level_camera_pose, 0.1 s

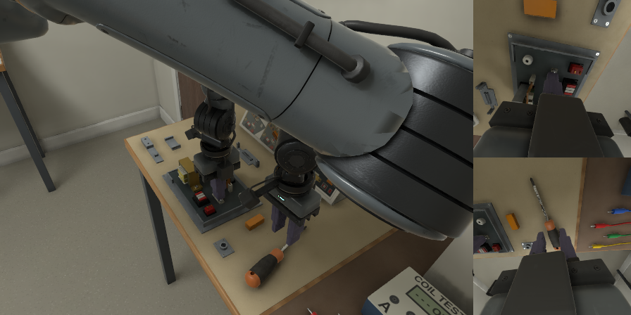R 97 534 430, 0 100 0, 62 1 -78, 30. L -43 593 595, 0 100 0, -84 0 -54, 0. Base. Camera 630, 0 63 78, 100 0 0
R524633357500600500562501422030 L489648399500600500416500446000 B500500500

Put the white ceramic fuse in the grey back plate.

L489650399500600500416500446000
